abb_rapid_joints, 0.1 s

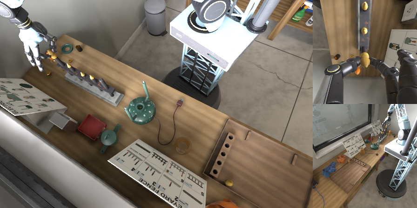R joints 34 47 -13 78 15 55 -64, 666 -524 261, 5 2 -100, 97 22 5, 15, tips 0 -21 174, 30 99 175, 0 17 177, -30 94 177. Torso joints 604. Base. Camera 681 312 974, -22 -28 -93, -68 73 -6
MoveAbsJ [33.6,46.5,-13.5,78.3,15.2,55.3,-64.1], vmax, fine, tool0;
g_MoveTo 14.6;
Set_thumb [0.0,-20.7,174.1];
Set_index [30.3,98.5,175.3];
Set_middle [0.0,17.2,176.7];
Set_ring [-30.3,94.4,176.6];
Set_torso [604.5];
Set_base [0.0,0.0,0.0];

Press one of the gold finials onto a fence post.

MoveAbsJ [33.6,46.7,-13.5,78.3,15.2,55.3,-64.1], vmax, fine, tool0;
g_MoveTo 0.0;
Set_thumb [0.0,1.8,163.9];
Set_index [30.3,98.4,175.3];
Set_middle [0.0,-15.5,160.6];
Set_ring [-30.3,94.3,176.7];
